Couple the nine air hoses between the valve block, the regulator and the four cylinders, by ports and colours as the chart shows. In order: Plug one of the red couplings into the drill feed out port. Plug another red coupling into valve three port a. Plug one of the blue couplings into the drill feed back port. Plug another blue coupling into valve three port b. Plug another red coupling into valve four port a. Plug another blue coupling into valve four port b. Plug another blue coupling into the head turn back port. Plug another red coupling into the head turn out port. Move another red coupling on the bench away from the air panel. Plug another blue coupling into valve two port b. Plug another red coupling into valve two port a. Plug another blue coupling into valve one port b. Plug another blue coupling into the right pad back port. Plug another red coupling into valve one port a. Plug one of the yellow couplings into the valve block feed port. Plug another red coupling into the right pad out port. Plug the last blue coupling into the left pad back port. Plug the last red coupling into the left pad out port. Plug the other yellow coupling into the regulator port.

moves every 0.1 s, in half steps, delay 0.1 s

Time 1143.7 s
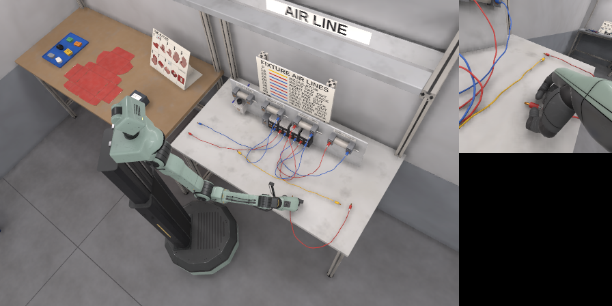C559 R513979441512590542596500472012t522534629i523578631m508552589r487549580e393929443

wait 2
R500502500
R500504500
R500504500
R500504500
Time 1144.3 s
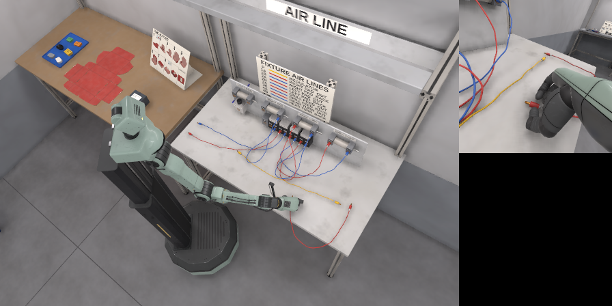C559 R513979441512590542596500472012t522534629i523578631m508552589r487549580e393929443

hold
R500502500
R500502500
R500504500
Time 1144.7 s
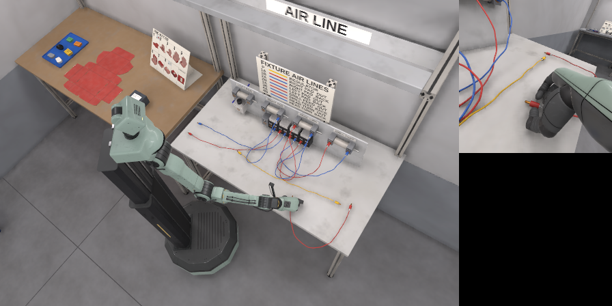C559 R513980441512590542596500472012t522534629i523578631m508552589r487549580e393929443

hold
R500502500
R500504500
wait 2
Rt500503500i501496500
Rt500505500i501495500
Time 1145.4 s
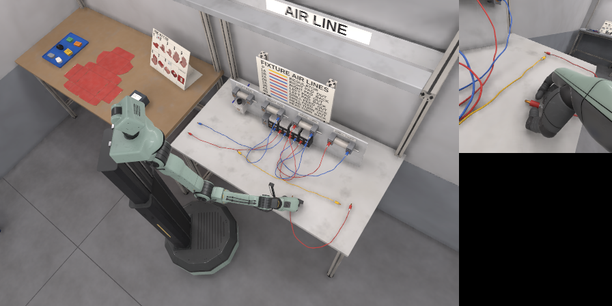C559 R513980441512590542596500472012t522534629i523578631m508552589r487549580e393929443

Ri501495500
Ri500495500
Ri500495500
Rt499501500i500495500
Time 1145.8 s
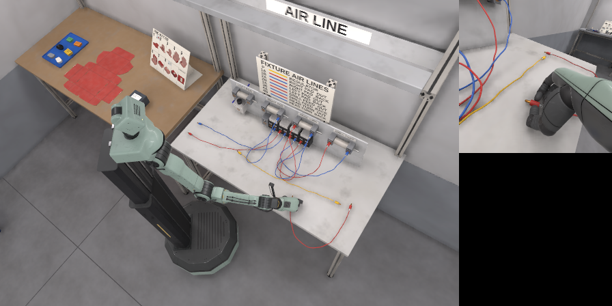C559 R513980441512590542596500472004t523539628i524571631m508552589r487549580e393929443

Rt499502500i501495500
Rt499500500i500498499
Rt500503499i501496498m500500497r500500498
Rt500504499m500499496r500500496
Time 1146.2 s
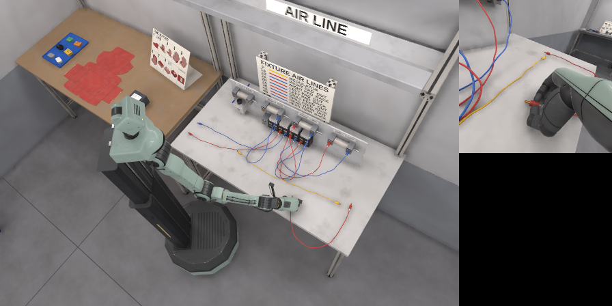C559 R513980441512590542596500472002t523539628i524568631m508552589r487549580e393929443

Rt500504499i501496498
Rm500500496r500500496
Rm500500496r500500497
Rm500500496r500500497
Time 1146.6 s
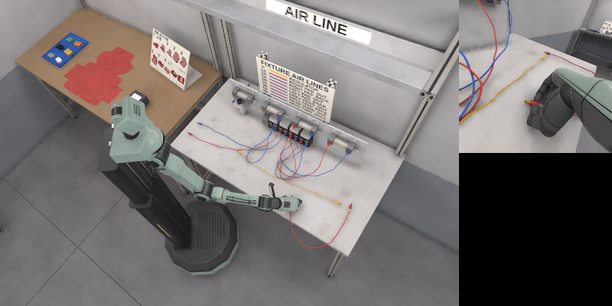C559 R513980441512590542596500472001t523540628i525568631m508552584r487549575e393929443

Rm500500496r500501497
hold
Rm500501497r500501497
Rt500506498i501493497m500501499r500501498
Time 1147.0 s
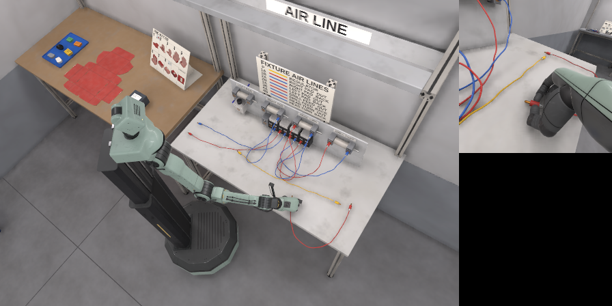C559 R513981441512590542596500472001t523540628i525568631m508552579r487550571e393929443

R500496502t501510496i502490495m500501499
R500490502t501512495i502489494m500501499r500501499
R502486500t501509497i501492496m500501498r500501498
R500486500t500505498i500495498m500501498
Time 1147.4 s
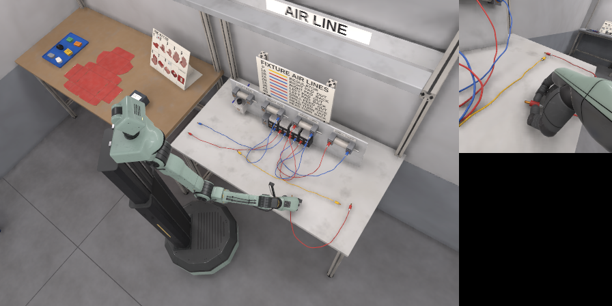C559 R513979441512590542596500472001t522541628i525567630m508554577r487551569e393929443

R500484500
R500484500
R500484500t501506498
R500488500
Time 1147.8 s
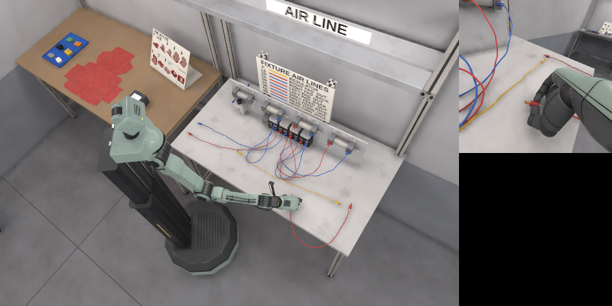C559 R513975441512590542596500472001t522540629i525567631m508554576r487551568e393929443

hold
R500498500
hold
hold
R500488502502498500500
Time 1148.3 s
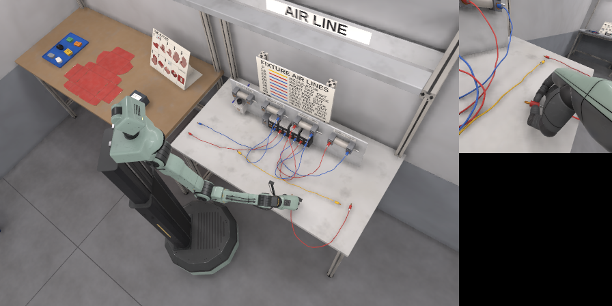C559 R513975441512590542596500472001t522540629i524567631m508554576r487551568e393929443

R500476502504494499500
R499462504508490499500
R497452509510486500500
R498440511512482500500i501494496
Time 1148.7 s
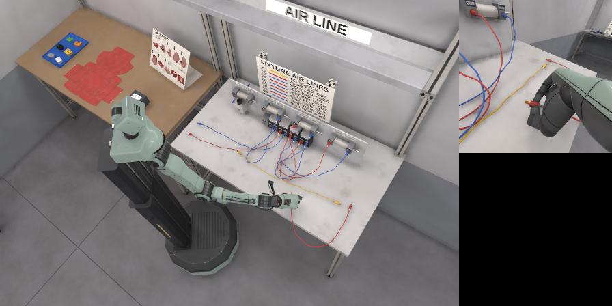C559 R512967442510587548598501479001t522540629i524567631m508554576r487551568e395928441

R496432513516482499500t501508497i501493496
R493432517516480499500t502509496i502492495
R493432519516480499500t502510495i502491495
R489434520516480499500t502511495i502490495
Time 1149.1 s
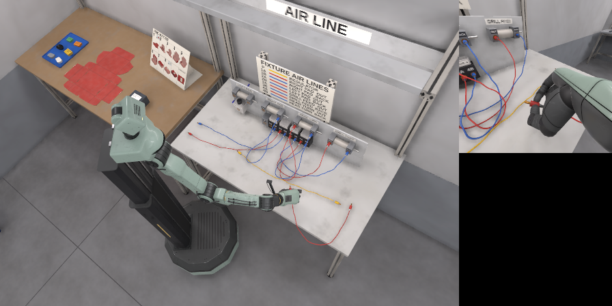C559 R511952446503581558600501493001t522541629i525567631m508554576r487551568e400926438

R489432520516478499500t502512495i502489494
R486434523514478502500
R484434525513478504500
R482436527511478504500
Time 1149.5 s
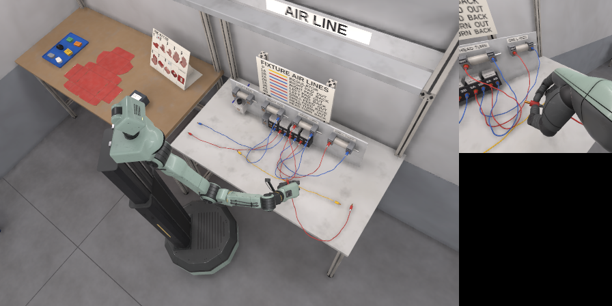C559 R507937452493575566600501509000t523541629i526567631m508554576r487551568e405922435

R481436530511476504500
R479440532511478504500
R475444533509478505500
R472444535509478505500
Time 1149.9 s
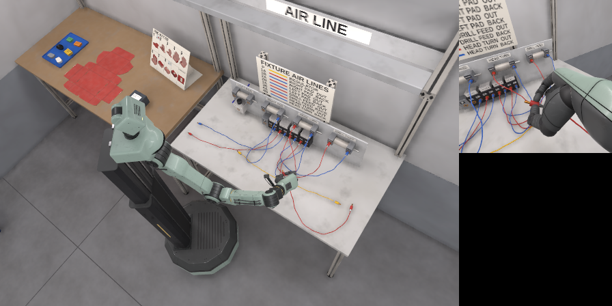C559 R502923459480570569597502526000t523541629i526567631m508554576r487551568e411919434

R472444535511480504500
R470446538509480505500
R468446538509478503500
R466450538509478505500
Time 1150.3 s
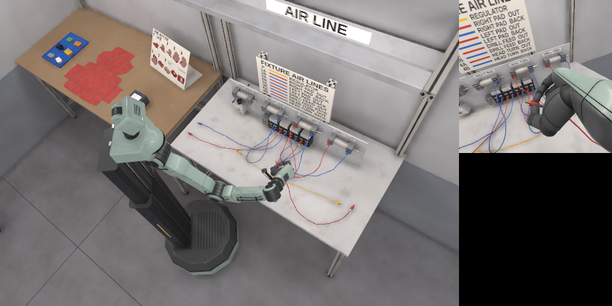C559 R494911467468565569591502541000t523541629i526567631m508554576r487551568e415916435

R464452539509478505500
R462454541511478504500
R461458543511480504500
R459460546509480505500
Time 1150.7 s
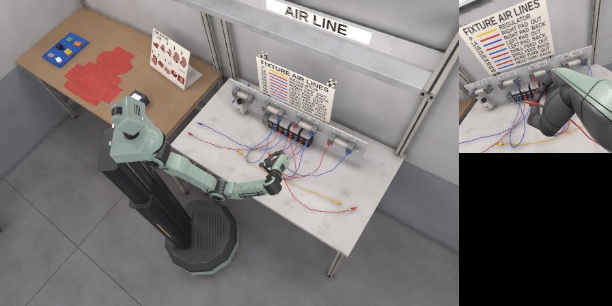C559 R486901476455559567584501555000t523541629i526567631m508554576r487551568e417915437

R459462546507482505500
R457464546507488503500
R455466546505494503500
R453468547503494504500
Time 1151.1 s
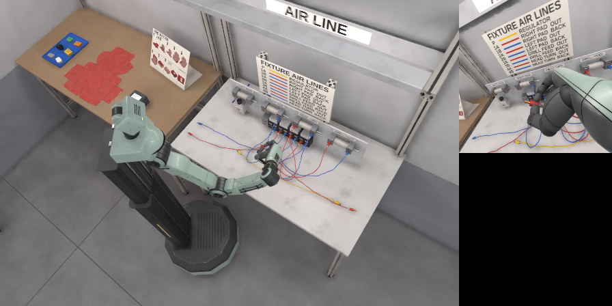C559 R476892486448556565578501562000t523541629i526567631m508554576r487551568e417916441

R453468547503494504500
R451470547505494503500
R451472547
R451474547502496502500
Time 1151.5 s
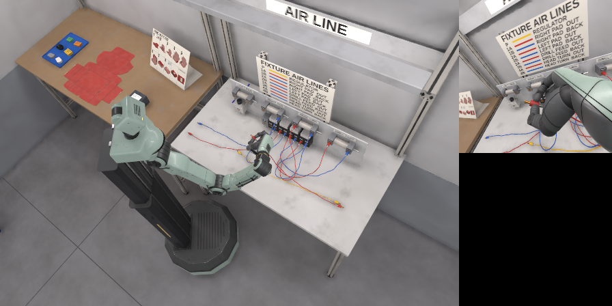C559 R465886497445554564576501565000t523541629i526567631m508554576r487551568e415918446

R451476547503494504500
R449478547505494503500
R449480547504494501500
R449484547502494502500t503512494
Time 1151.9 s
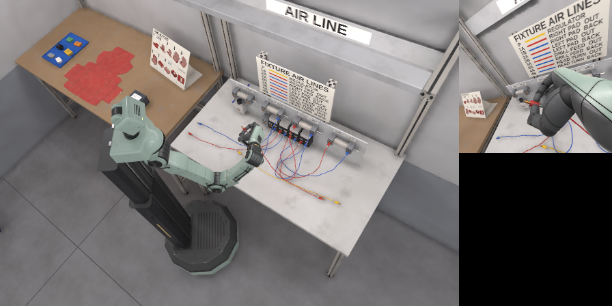C559 R453880508441552562573500568000t523541629i526567631m508554576r487551568e412920451

R449486547503496504500
R453488543503496504500
R459490535502496502500
R470494527t502510495i501491495m500500499
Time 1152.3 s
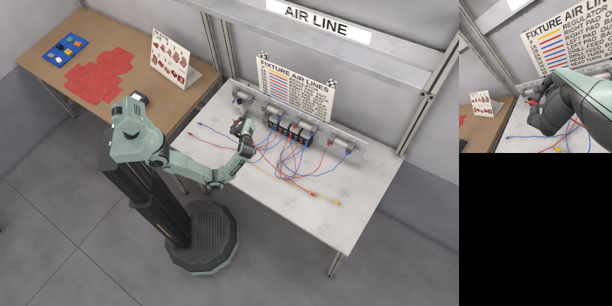C559 R443878517439550561571501571000t523541629i526567631m508554576r487551568e409922456

R479496518502498502500t501507497i500494498
R489498508t501505497i500495498
hold
hold
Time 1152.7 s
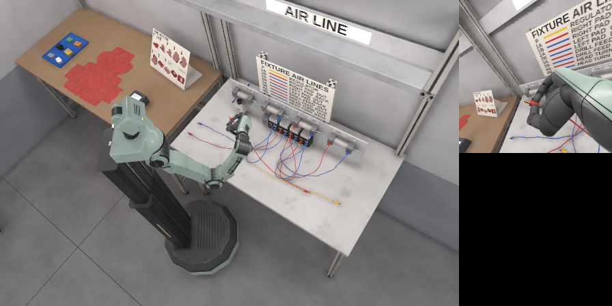C559 R440877520438549561570500571001t524541628i525567632m508554575r487551568e407923457

hold
hold
hold
R499494494
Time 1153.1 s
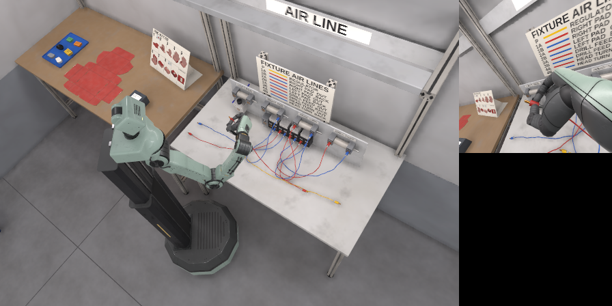C559 R440877520438549561570500571001t524541628i525567632m508554575r487551568e407923457

R496488487504498501500
R494480475507496503500
R492474467509494505500
R491470461511492504500
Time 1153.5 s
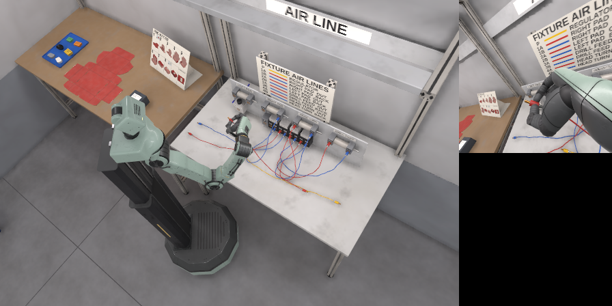C559 R439873515435545562568498573001t524541628i525567632m508554575r487551568e409922454

R489468457511492506500t501507498i501493496
R486464454511492506500t501506498i501494496
R486464454513492506500t500507497i501493495
R485466458513492506500t501508496i502492495
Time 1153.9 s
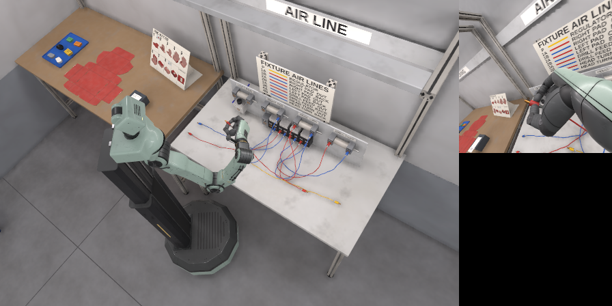C559 R435865505431537562565494576001t524541628i525567631m508554575r487551568e410921449

R485466460511492506500t501509496i502491495
R483464460512492508500t501511495i502490494
R481464459512490508500i502489494
R479464459512492508500t501511495
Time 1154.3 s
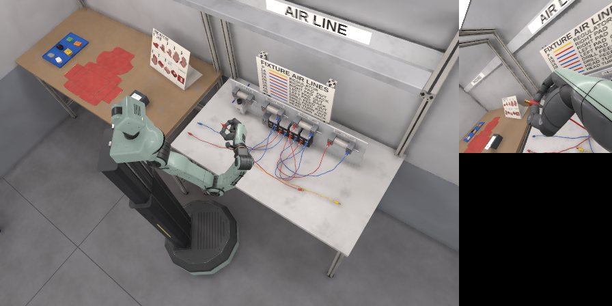C559 R431857496426528561561490579000t523541628i525567631m508554575r487551568e412920444

R479462459512492508500
R479460461512492508500
R479460463510492508500
R479462463510492508500
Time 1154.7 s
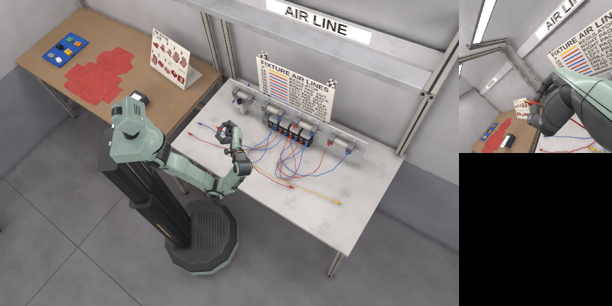C559 R426847487421519559557487581000t523541628i526567631m508554575r487551568e413918439

R479464463510492508500
R480466465509492507500
R483470470509494507500
R486478480507496505500
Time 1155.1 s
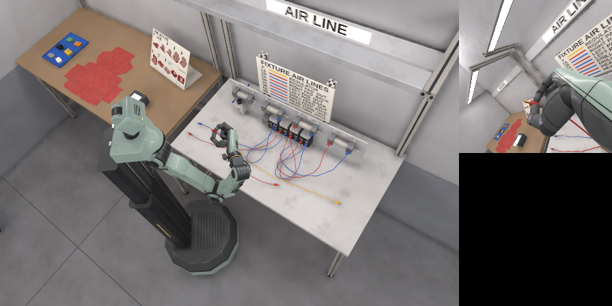C559 R422839479418511556554484583000t523541628i526567631m508554575r487551568e413917435

R490486488505496503500t501509496i501490494
R495492495t501508497i501491495
Rt500505498i500495497r500501499
hold
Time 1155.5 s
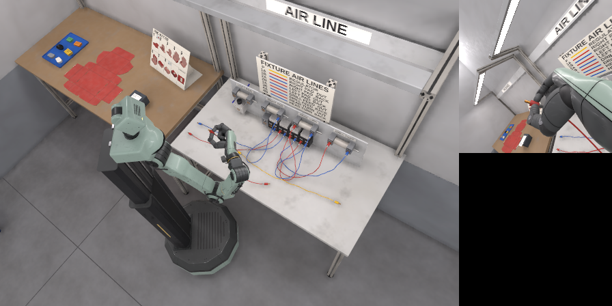C559 R420837477417508555553483583000t523541628i525567631m508554575r487552567e414917434

Rt501505498
hold
hold
hold
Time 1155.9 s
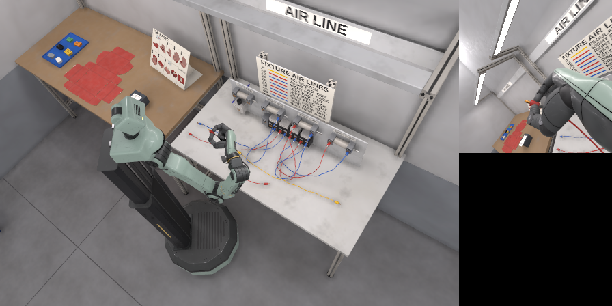C559 R420837477417508555553483583001t523541628i525567631m508554575r487552567e414917434

hold
hold
hold
hold
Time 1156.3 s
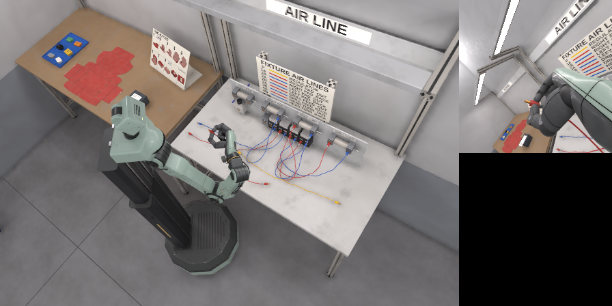C559 R420837477417508555553483583001t523541628i525567631m508554575r487552567e414917434

hold
hold
R500510500500500498500
R502522500499502496500
R502536502499506494500
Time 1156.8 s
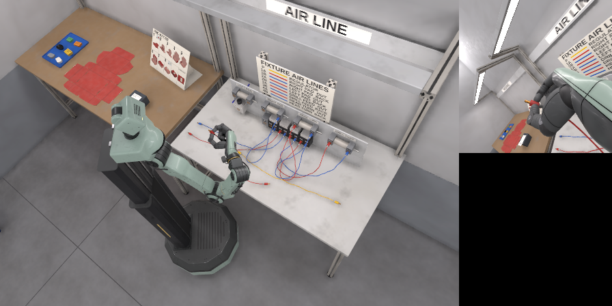C559 R420840477417510555553483583001t523541628i525567631m508554575r487552567e412918434

R505546503498508490500
R507558505496508487500
R512566508496508487500t500505498i501493496r500499501
R514568512495508485500
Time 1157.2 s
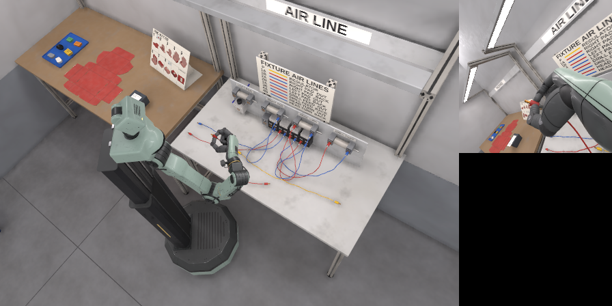C559 R422853479422517560557480580001t523541628i525567631m508554575r487552567e405923436

R517568513495510485500t500506498
R517566515495510485500t501508497i502491495
R515566516495510485500t501509497i502490495
R517566517493512485500t501510496i502489494
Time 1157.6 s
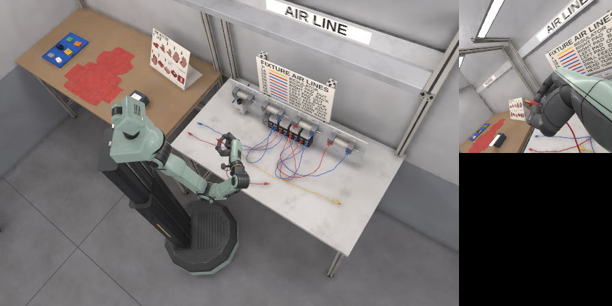C559 R426868482429528565560476576000t523541628i525567631m508554575r487551568e396927440

R519564519491514485500t501511495i502489493
R521560525488518488500
R523556528484520489500
R526552532482520491500
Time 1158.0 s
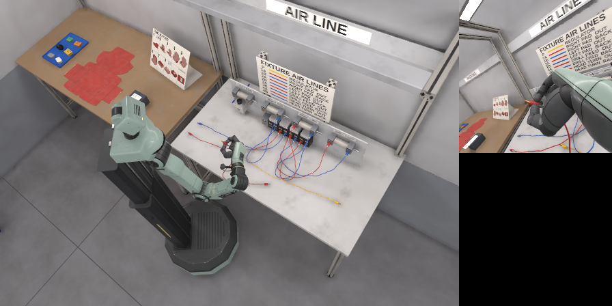C559 R432883488440540570567476571000t523541628i525566631m508554575r487551568e389931443

R526550534483520493500
R526550536484520491500
R529548540484520491500
R529544542482522491500
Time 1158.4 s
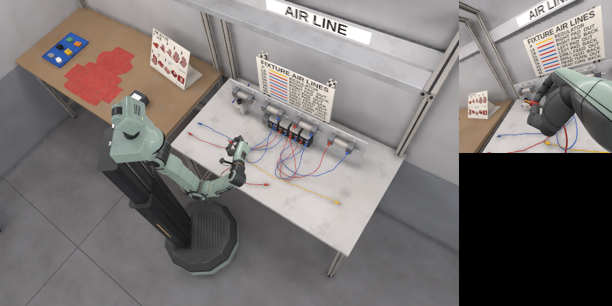C559 R439895496453552572575481563000t523541628i525566631m508554575r487551568e384933447

R529544542482522491500
R528542542484524491500
R526540542485528493500
R525538538487532494500
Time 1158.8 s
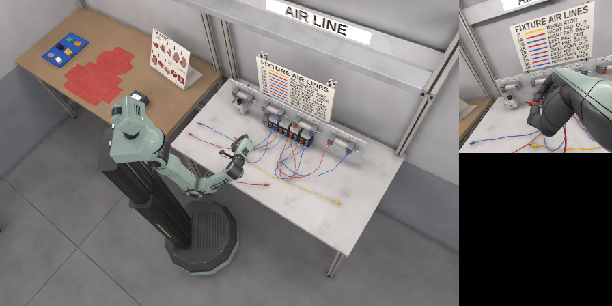C559 R446905505469563571584484551000t523541628i525566631m508554575r487551568e377934451

R523534537489534494500
R520530535491534493500
R520528535491534493500
R520526535491536493500
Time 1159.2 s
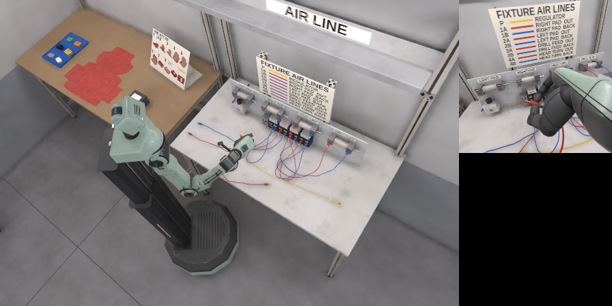C559 R452913513489570570594484531000t523541628i525566631m508554575r487551568e366936454

R520526535491536495500
R518526533491536495500
R518528533491534493500
R518530535491534493500
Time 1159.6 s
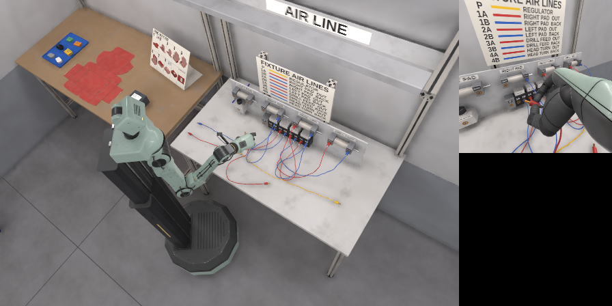C559 R457920520509576565598482507000t523541628i525566631m508554575r487551568e359936454

R518532535491534493500
R518534535492532491500
R517538538494530489500
R513540540494530489500
